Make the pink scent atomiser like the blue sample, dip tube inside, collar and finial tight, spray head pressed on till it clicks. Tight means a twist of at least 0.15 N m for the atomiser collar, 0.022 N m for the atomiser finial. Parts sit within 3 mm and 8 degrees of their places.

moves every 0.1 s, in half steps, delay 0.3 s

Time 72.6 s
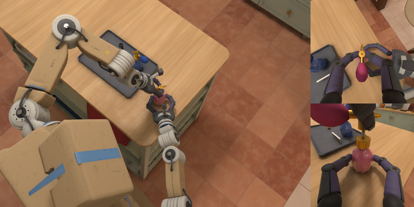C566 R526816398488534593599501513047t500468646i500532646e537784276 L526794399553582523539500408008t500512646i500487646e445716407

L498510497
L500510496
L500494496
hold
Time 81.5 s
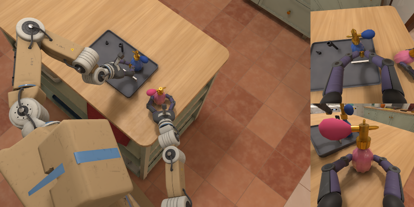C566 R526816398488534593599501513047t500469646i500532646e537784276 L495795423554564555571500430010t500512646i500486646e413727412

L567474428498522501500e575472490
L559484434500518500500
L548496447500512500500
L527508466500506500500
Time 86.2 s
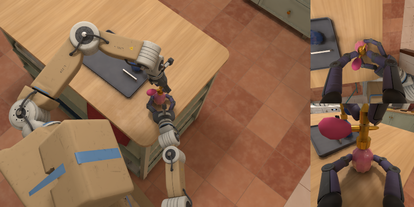C566 R526816398488534593599501513046t500469645i500532646e537784276 L526792399515599508576494435021t500519646i500481646e461711398

L499498498497400504500e517504481
L496498497500400500500
L496498497500398500500e507508496
L496498497501398502500e506504494
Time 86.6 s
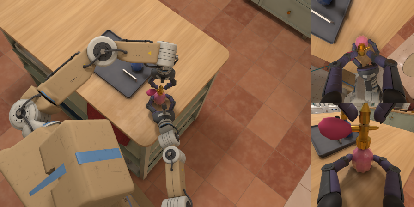C566 R526816398488534593599501513046t500469645i500532646e537784276 L526792399500600500600500502021t500519646i500481646e474710386

L498498497501398502500e507500492
L498498497500396500500
L498498497500398500500e506504494
L496498497500400500500
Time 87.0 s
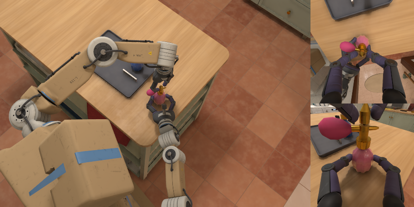C566 R526816398488534593599501513046t500469645i500532646e537784276 L526792399500600500571500571021t500519646i500481646e474710386

L498496497500398500500e504502495
L496498497500398500500e506502494
L495498496501398502500e506504494
L497498495500398500500e508504493
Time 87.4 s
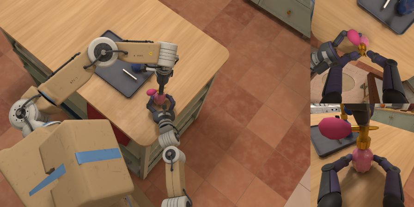C566 R526816398488534593599501513046t500469645i500532646e537784276 L527792399500600500501500600021t500519646i500481646e475710385

L498496497500398500500e506504494
L498496497500398500500e506504494
L498498497500398500500e504502495
L496498497500396500500
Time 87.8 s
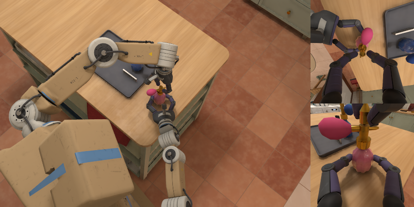C566 R526816398488534593599501513046t500469645i500532646e537784276 L526792399500600500431500573021t500519646i500481646e475710385

L496498497500398500500e505508497
L496498497500398500500e503500496
L498496497500398500500e503500496
L497496495500398500500
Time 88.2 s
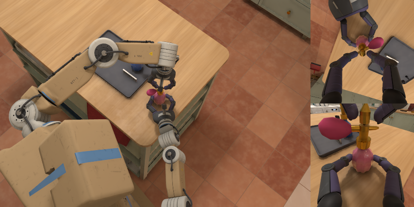C566 R526816398488534593599501513046t500469645i500532646e537784276 L526792399500600500400500504021t500519646i500481646e475710385

L497498495500404500500
L498500497500440500500e503508498
L496498497500480500500
hold
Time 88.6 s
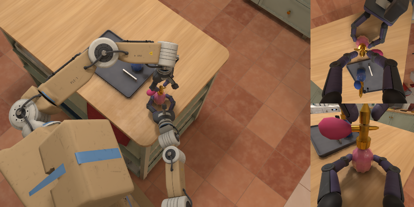C566 R526816398488534593599501513046t500469645i500532646e537784276 L527792399500600500425500434021t500519646i500481646e475711385

hold
hold
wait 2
L495498496
hold
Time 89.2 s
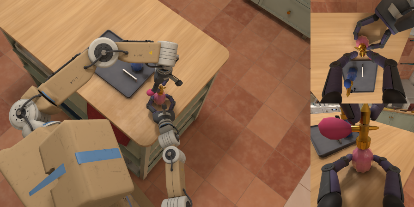C566 R526816398488534593599501513046t500469645i500532646e537784276 L526792399500600500438500422021t500519646i500481646e475711385

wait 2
L496498497500502500500t500496500i500505500
L496498497500504500500
L495498496500506500500t500496500
L495498496500510500500t500496500i500505500
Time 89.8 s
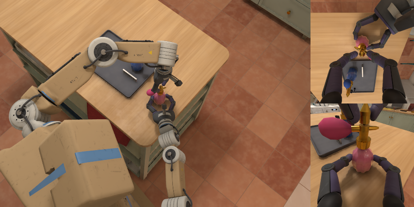C566 R526816398488534593599501513046t500469645i500532646e537784276 L526792399500600500438499422021t500519646i500481646e475711386

L496498497500518500500t500496500i500501500
L498498497500530500500t500501500
L498498497502560499500t500497498i500507497
L498498497501590497500t500493497i500514495
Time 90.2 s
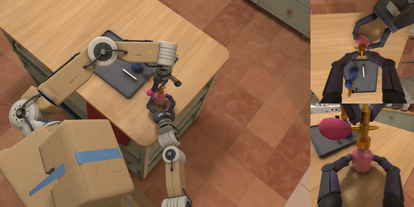C566 R526816398488534593599501513046t500469645i500532646e537784276 L526793399500600499434499425013t500515646i500485647e474711386

L498496497499604498500t500489496i500517493
L497496495500606500500
L497496495500608500500
L498498497500608500500e503502496
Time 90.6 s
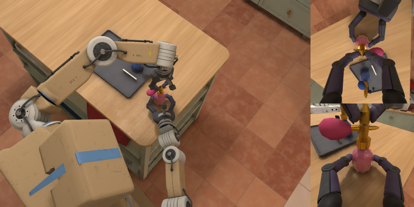C566 R526816398488534593599501513046t500469645i500532646e537784276 L526793400500600500413500451011t500514645i500486646e474709386

L496496497501606497500
L496496497499606498500e503504498
L498498497500604500500e509510495
L498498497502606499500
